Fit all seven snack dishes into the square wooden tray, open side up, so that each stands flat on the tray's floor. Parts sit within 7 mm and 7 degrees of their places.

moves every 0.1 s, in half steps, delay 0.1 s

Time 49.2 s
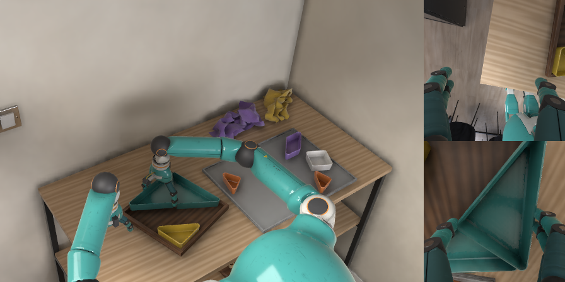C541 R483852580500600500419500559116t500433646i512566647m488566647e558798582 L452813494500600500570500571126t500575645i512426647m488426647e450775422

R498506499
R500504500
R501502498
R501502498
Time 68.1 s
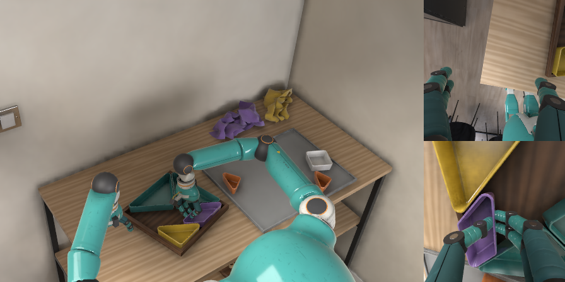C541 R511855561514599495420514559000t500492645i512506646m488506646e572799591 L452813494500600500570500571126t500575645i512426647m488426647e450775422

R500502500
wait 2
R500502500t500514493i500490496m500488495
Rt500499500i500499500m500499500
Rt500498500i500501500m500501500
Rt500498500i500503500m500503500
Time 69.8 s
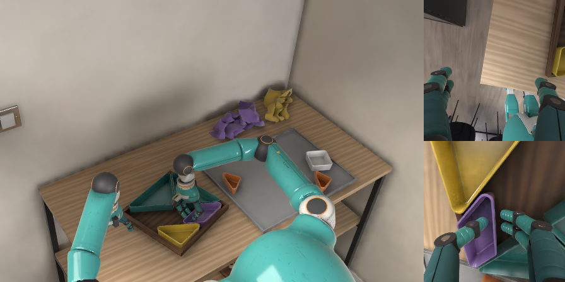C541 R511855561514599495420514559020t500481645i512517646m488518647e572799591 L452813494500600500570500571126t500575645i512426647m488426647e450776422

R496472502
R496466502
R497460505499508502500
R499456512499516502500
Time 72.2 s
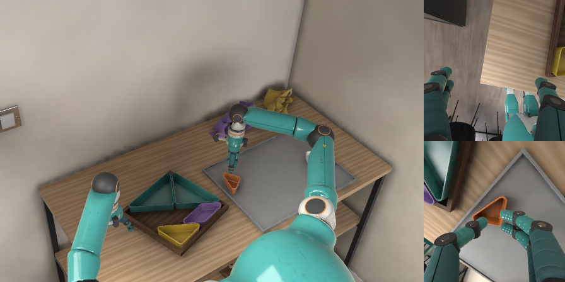C541 R549841613498599489518511598020t500481645i512517646m488518647e622789597 L452813494500600500570500571126t500575645i512426647m488426647e450776422

R509520511503522499500
R502520504503518499500
R500512500500510500500
R500504500
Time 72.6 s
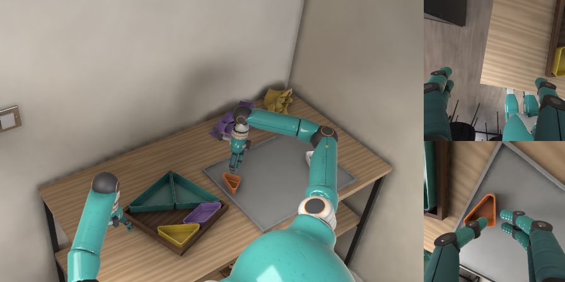C541 R551846615496599490533511594020t500481645i512517646m488518647e624790597 L452813494500600500570500571126t500575645i512426647m488426647e450776422

hold
hold
R500504500
R501510498
R501516498
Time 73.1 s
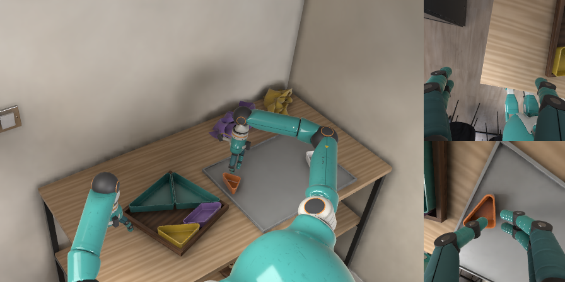C541 R551846615496599490533511594020t500481645i512517646m488518647e624790597 L452813494500600500570500571126t500575645i512426647m488426647e450776423

R499520497
R499522497502500501500
R499524497
R499524497
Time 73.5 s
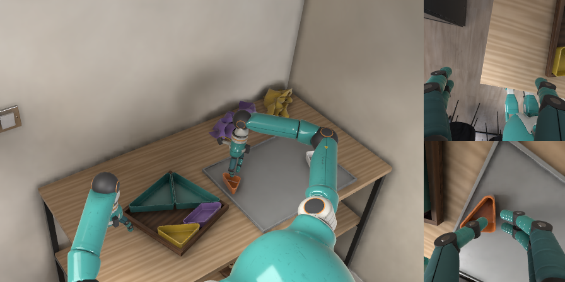C541 R551851614496599490533510594020t500481645i512517646m488518647e625792597 L452813494500600500570500571126t500575645i512426647m488426647e450776423

R497520498
R498516499
R498512499
hold
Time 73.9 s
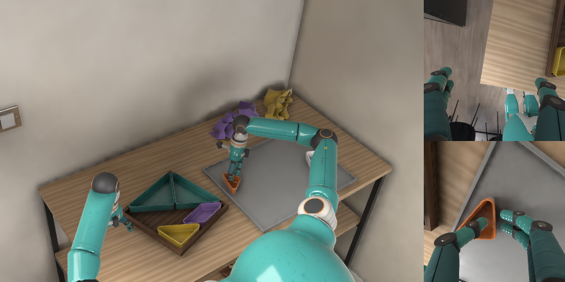C541 R551855614496599490533510594020t500481645i512517646m488518647e624793597 L452813494500600500570500571126t500575645i512426647m488426647e450776423

R500502500
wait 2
Rt500503501i500497501m500496500
Rt500504501i500496501m500495500
Rt500504500i500496500m500495500
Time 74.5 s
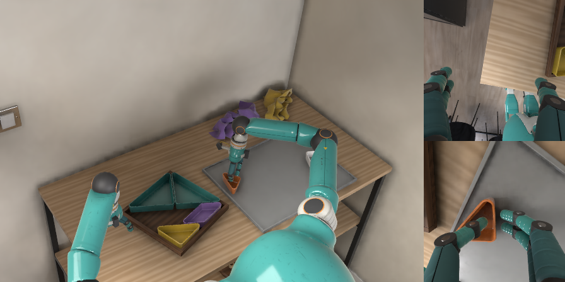C541 R551855614496599490533510594018t500482645i512516647m488517647e624793597 L452813494500600500570500571126t500575645i512426647m488426647e450776423

Rt500506500i500494500m500495500
Rt500506500i500494500m500495500
Rt500505500i500495500m500495500
Rt500505500i500494500m500495500
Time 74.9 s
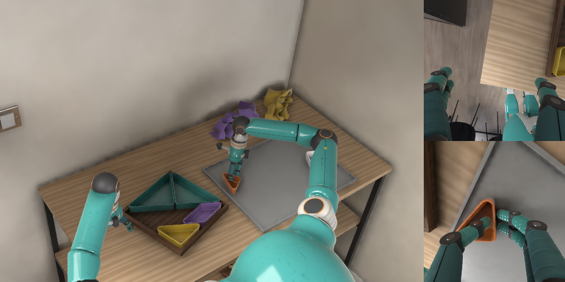C541 R551855614496599490533510594005t500488646i512510647m488511647e624793597 L452813494500600500570500571126t500575645i512426647m488426647e450776423

Rt500505500i500494500m500495500
Rt500505498i500496498m500496498
Rt500515492i500488494m500488494
Rt500525484i500480488m500481489
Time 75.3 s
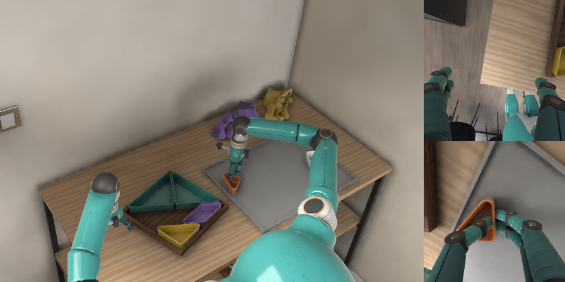C541 R551855614496599490533510594000t500491646i512508647m488508647e624793597 L452813494500600500570500571126t500575645i512426647m488426647e450776423

Rt500527482i500478487m500479488
Rt500527483i500478488m500478489
hold
R500496500
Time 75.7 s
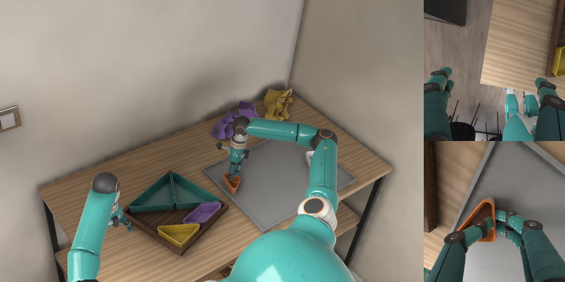C541 R551856614496599491533510594000t500493645i512507646m488507646e624793597 L452813494500600500570500571126t500575645i512426647m488426647e450776423

R500490500
R500486500
R503484499
R503482499
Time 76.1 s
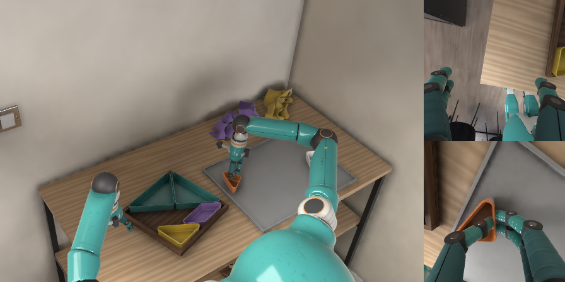C541 R551853614496599491533510594000t500493645i512507646m488507646e625792597 L452813494500600500570500571126t500575645i512426647m488426647e450776423

R500478500
R499476502
R500476500
R501474498498498499500
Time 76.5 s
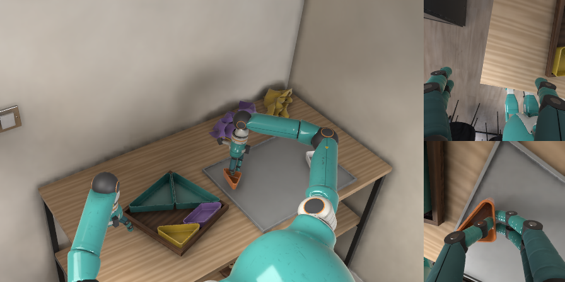C541 R551847614496599490533510594000t500493645i512507646m488507646e625791597 L452813494500600500570500571126t500575645i512426647m488426647e450776423

R498472499498494499500
R495472497500488500500e490488500
R490474493500482500500e491484499
R486478488500478500500e484490501
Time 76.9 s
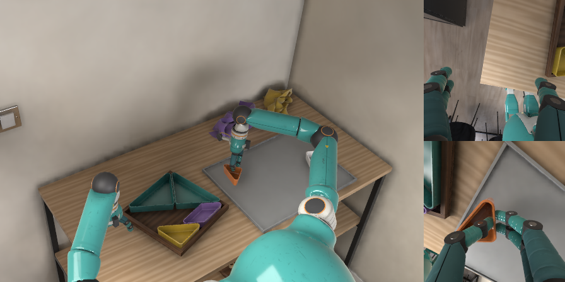C541 R549842613497599490523511597000t500493645i512507646m488507646e623788597 L452813494500600500570500571126t500575645i512426647m488426647e450775422

R481482482500478500500e478500504
R477486477500476500500
R476494474500476500500
R472496474500474500500
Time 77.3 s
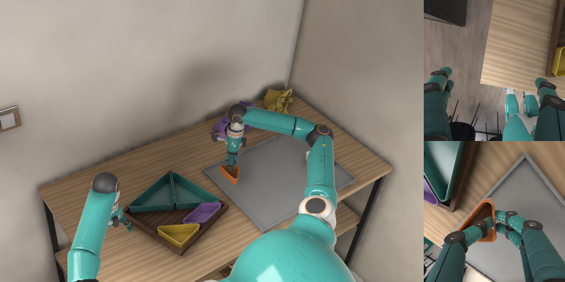C541 R545839608499599490507510599000t500493645i512507646m488507646e619789598 L452813494500600500570500571126t500575645i512426647m488426647e450775422

R474498475498474499500
R472500474498472499500
R470502472499472502500
R471502471499470502500
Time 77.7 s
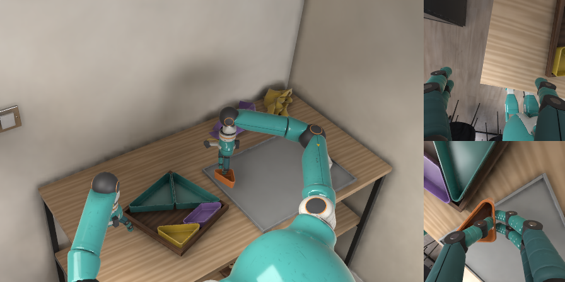C541 R539839602501599489486511598000t500493645i512507646m488507646e612790598 L452813494500600500570500571126t500575645i512426647m488426647e450775422

R470500470500470500500
R470500470500470500500
R470500470500468500500
R471500471500468500500
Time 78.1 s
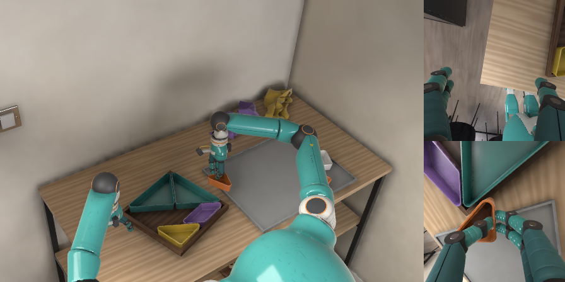C541 R531839595504599490460511591000t500493645i512507646m488507646e604791599 L452813494500600500570500571126t500575645i512426647m488426647e450775422

R470498470500468500500e463494497
R470498470500468500500
R470500470500468500500
R470500470498468499500
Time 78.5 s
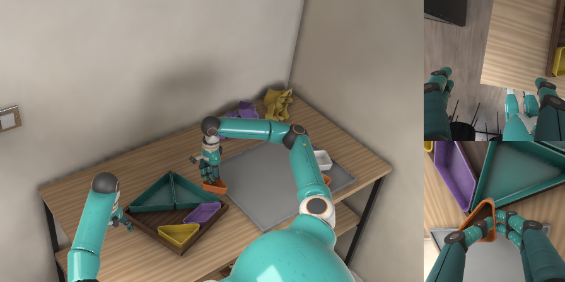C541 R526839589506599491441511580000t500493645i512507646m488507646e596791598 L452813494500600500570500571126t500575645i512426647m488426647e450775422

R470498470497468501500
R470498470499466502500
R471498471500468500500
R471500471500468500500
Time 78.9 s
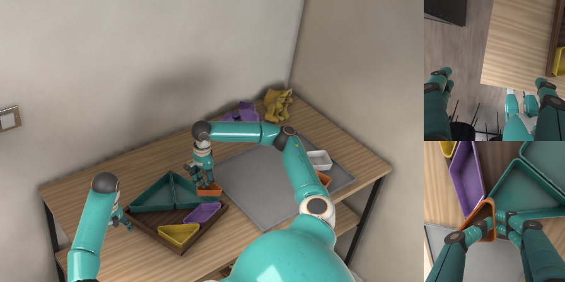C541 R519839582508599492423512563000t500493645i512507646m488507646e588792596 L452813494500600500570500571126t500575645i512426647m488426647e450775422

R470500472500468500500
R472500474500468500500
R475500473500468500500
R476500471500470500500
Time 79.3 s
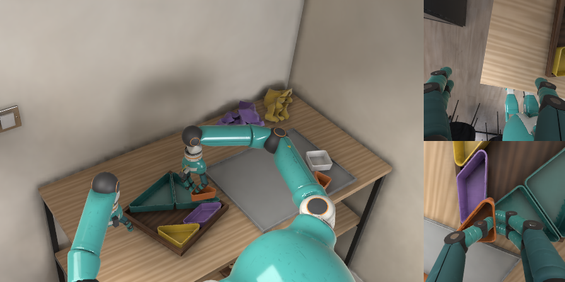C541 R513839576510599494410512542000t500493645i512507646m488507646e580792594 L452813494500600500570500571126t500575645i512426647m488426647e450775422

R476500471500470500500t500526484m500478488
R475500473500472500500
R475498476500472500500
R477498477500472500500
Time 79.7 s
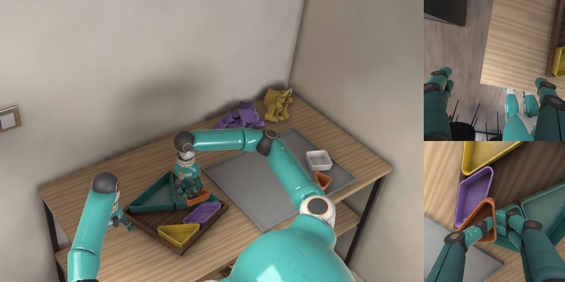C541 R507839570511599497403512521000t500493645i512507646m488507646e573793591 L452813494500600500570500571126t500575645i512426647m488426647e450775422

R479500478500474500500e476488486
R480500479500476500500e479480485
R480500479500476500500e479482485
R482502480500478500500e480488486
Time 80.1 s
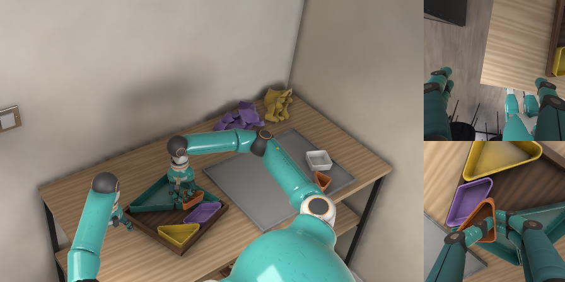C541 R503839566512599499401512502000t500493645i512507646m488507646e567789587 L452813494500600500570500571126t500575645i512426647m488426647e450775422

R485506483500478500500
R486508488500480500500
R490514490500484500500
R493516495500490500500
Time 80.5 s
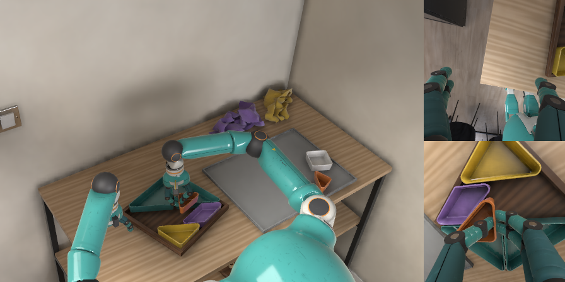C541 R500841563512599501402512487000t500493645i512507646m488507646e564790585 L452813494500600500570500571126t500575645i512426647m488426647e450776422

R498514499
R501512498
R501510498
hold
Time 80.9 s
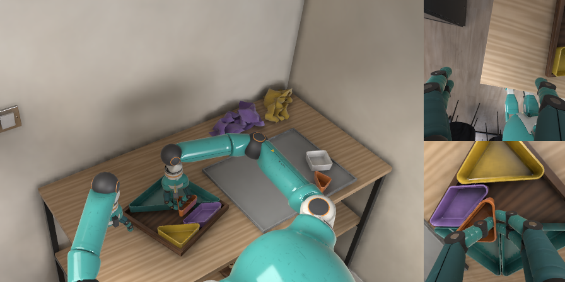C541 R500844562512599501402512485000t500493645i512507646m488507646e564792585 L452813494500600500570500571126t500575645i512426647m488426647e450776422

hold
hold
R500500500
R501504498501500503500
R501508498502500504500
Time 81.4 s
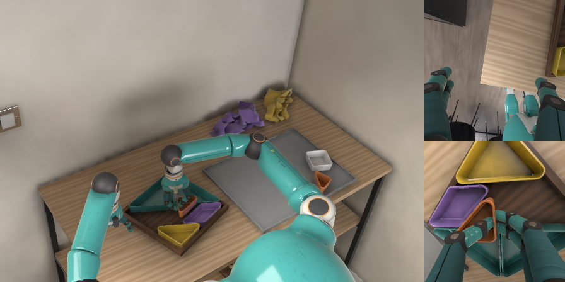C541 R500845562511599501402511485000t500493645i512507646m488507646e564792586 L452813494500600500570500571126t500575645i512426647m488426647e450776422

R500508500504500505500
R500510500502500504500
R500510500
R500510500
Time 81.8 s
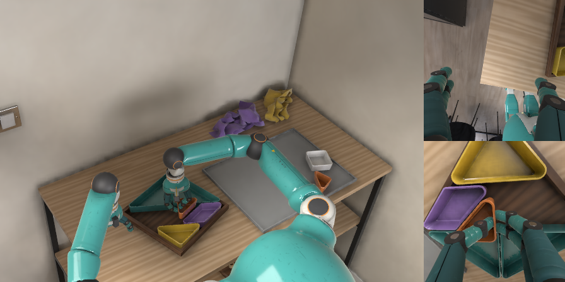C541 R500847562509600503401509486000t500493645i512507646m488507646e565793586 L452813494500600500570500571126t500575645i512426647m488426647e450776422

R500510500
R500510500
R500512500
R500512500
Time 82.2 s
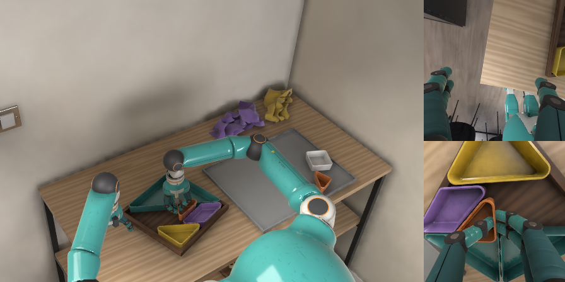C541 R500850562509600503401509486000t500493645i512507646m488507646e565794587 L452813494500600500570500571126t500575645i512426647m488426647e450776422

R500510500
R501510498
R501512498
R500512500
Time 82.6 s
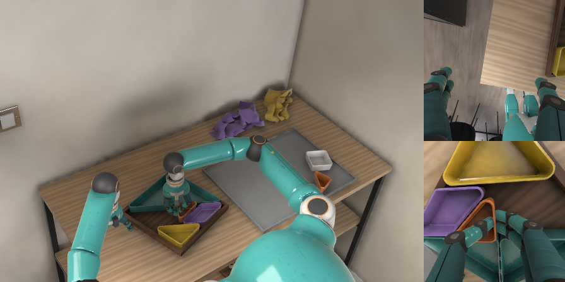C541 R500852562509600502401509486000t500493645i512507646m488507646e565796587 L452813494500600500570500571126t500575645i512426647m488426647e450776422

R499512502
R499510502
R500506500
R500504500
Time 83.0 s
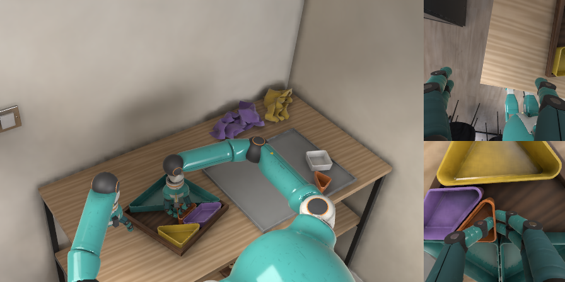C541 R500854562509600503401509486000t500493645i512507646m488507646e565797587 L452813494500600500570500571126t500575645i512426647m488426647e450776422

hold
R500502500
R500502500m500477487
R500502500
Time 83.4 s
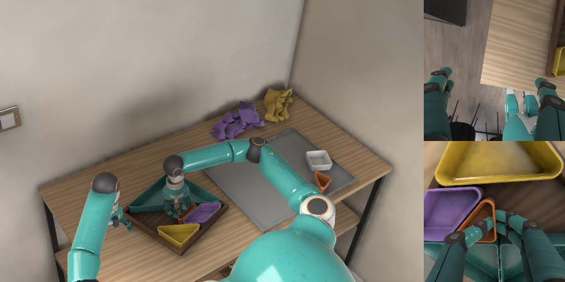C541 R500855562509600503401509486000t500493645i512507646m488507646e565797587 L452813494500600500570500571126t500575645i512426647m488426647e450776422

R500502500
hold
R500502500
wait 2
Rt500514493i500489495m500488494
Rt500499500i500499500m500499500
Rt500499500i500501500m500501500
Rt500498500i500503500m500503500
Rt500497500i500504500m500504500
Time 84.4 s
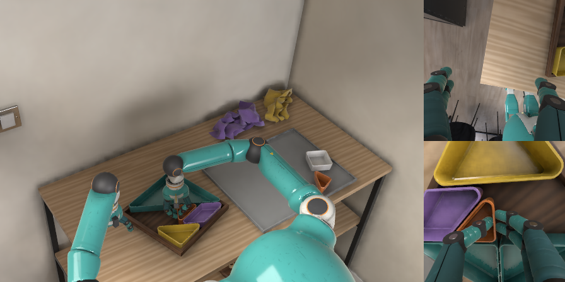C541 R499855562509600502401509486002t500490645i512509647m488509647e565798587 L452813494500600500570500571126t500575645i512426647m488426647e450776422

R500502500t500492500i500509500m500508500
Rt500491500m500508500
hold
Rt500497500i500503500
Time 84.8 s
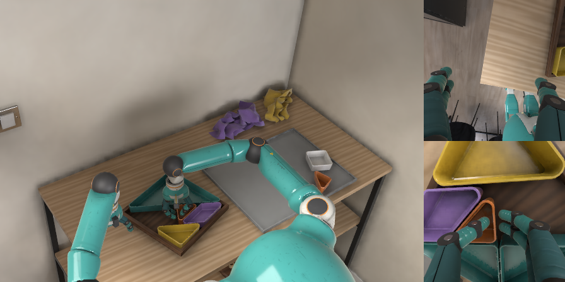C541 R500855562509600503401509486018t500482645i512517647m488516646e565798587 L452813494500600500570500571126t500575645i512426647m488426647e450776422

hold
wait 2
R500492500
R500482500
R498472499
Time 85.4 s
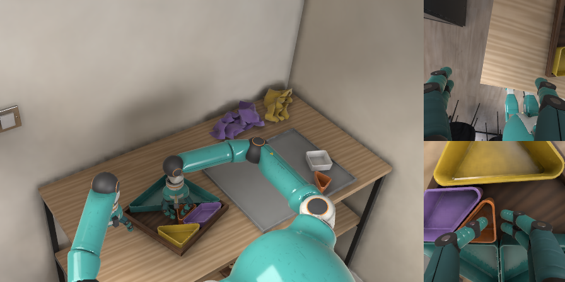C541 R500854562509600502401509486020t500481645i512518647m488518646e565797587 L452813494500600500570500571126t500575645i512426647m488426647e450776422

R497466501e499476497
R498462499
R503460499
R510462507
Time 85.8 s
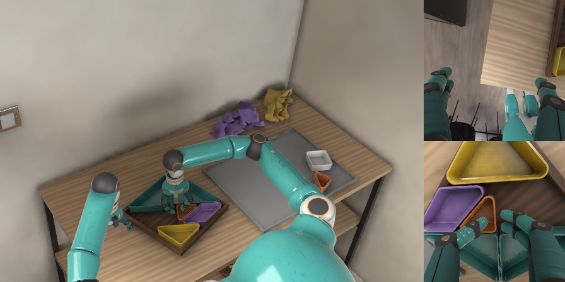C541 R499846562509600503401509485020t500481645i512518647m488518646e565792586 L452813494500600500570500571126t500575645i512426647m488426647e450775422

R522466517
R536476525
R546486532
R551494535
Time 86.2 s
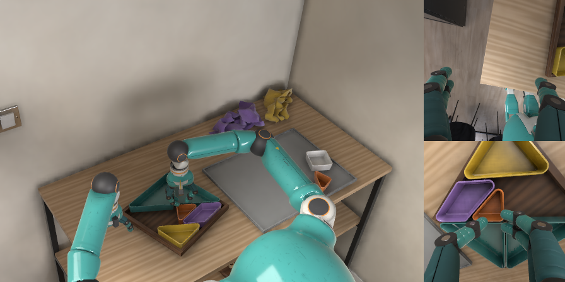C541 R507840567508600503401509486020t500481645i512518647m488518646e572790590 L452813494500600500570500571126t500575645i512426647m488426647e450776422

R555498537499498497500
R559500538e556492521
R561500539
R562500540
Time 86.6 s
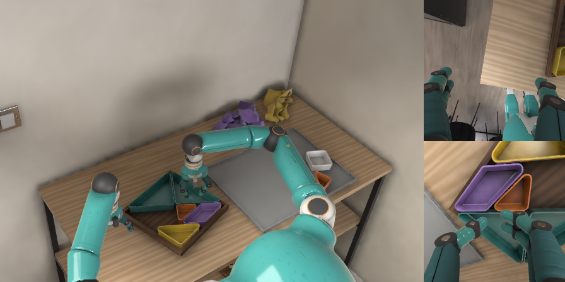C541 R518840574509600503402510485020t500481645i512518647m488518646e586789595 L452813494500600500570500571126t500575645i512426647m488426647e450776422

R564502541499500497500
R564504544
R566502545
R567502543
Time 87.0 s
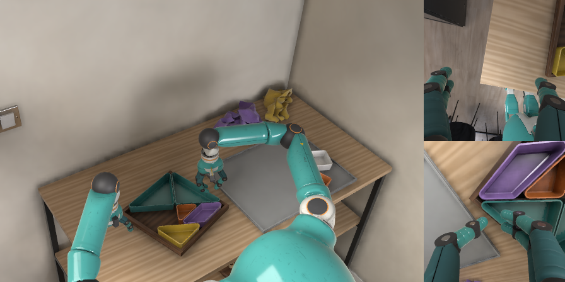C541 R532840584510599502402510485020t500481645i512518647m488518646e601789598 L452813494500600500570500571126t500575645i512426647m488426647e450776422

R569500545501500498500
R570500546e573490496
R570500546499498497500e573484492
R572500544
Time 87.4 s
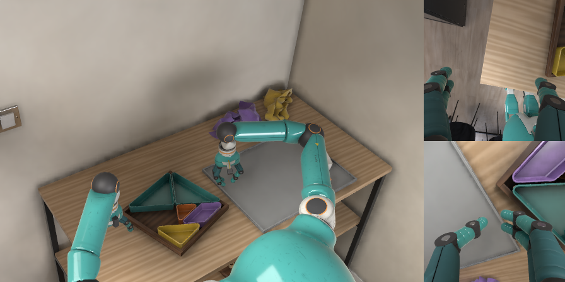C541 R548840594511599503402511484020t500481645i512518647m488518646e618787597 L452813494500600500570500571126t500575645i512426647m488426647e450776422

R573500545
R573500545501500498500
R573498545
R573498545499500497500
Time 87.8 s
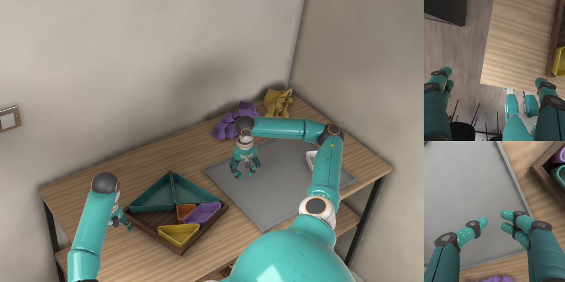C541 R566840605512599503402512484020t500481645i512518647m488518646e633785593 L452813494500600500570500571126t500575645i512426647m488426647e450776422

R575500546
R573502545
R572502544501498498500
R570500546
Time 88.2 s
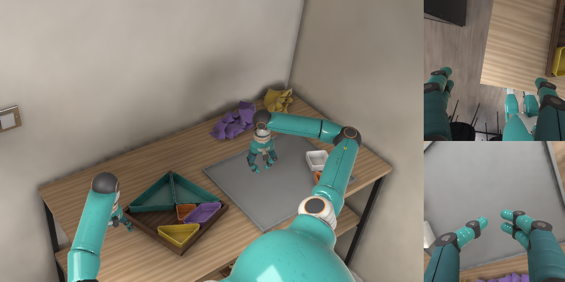C541 R580840614513599502402513483020t500481645i512518647m488518646e645782588 L452813494500600500570500571126t500575645i512426647m488426647e450776422

R569498545501500498500
R567500543499500497500
R567500541
R564500541501500498500
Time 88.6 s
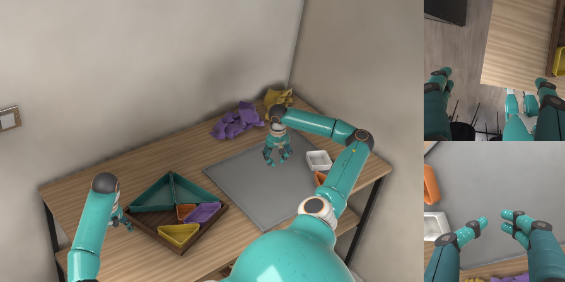C541 R596840623514599502403514483020t500481645i512518647m488518646e652780583 L452813494500600500570500571126t500575645i512426647m488426647e450776422

R562500540
R559500538501500498500
R556500536
R551502535501498498500
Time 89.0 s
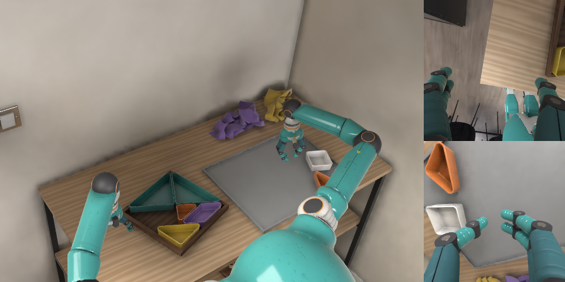C541 R609840632515599503403515483020t500481645i512518647m488518646e656779580 L452813494500600500570500571126t500575645i512426647m488426647e450776422

R548504533
R545502530
R543500529501500498500
R540502527
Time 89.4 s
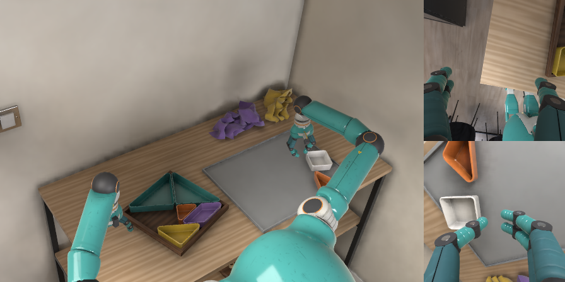C541 R621840640515599503403516482020t500481645i512518647m488518646e657778579 L452813494500600500570500571126t500575645i512426647m488426647e450776422

R535506524
R526512518499500497500
R518518512
R511520505
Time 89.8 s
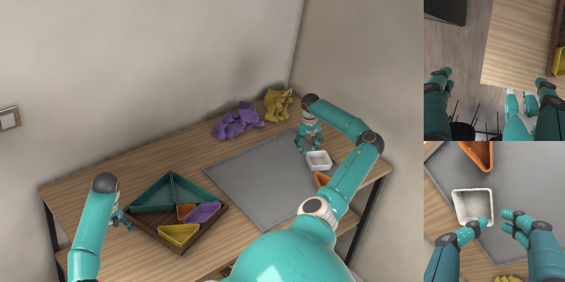C541 R627842644516599503403517482020t500481645i512518647m488518646e657779579 L452813494500600500570500571126t500575645i512426647m488426647e450776422

R503520499
hold
R500504500
hold
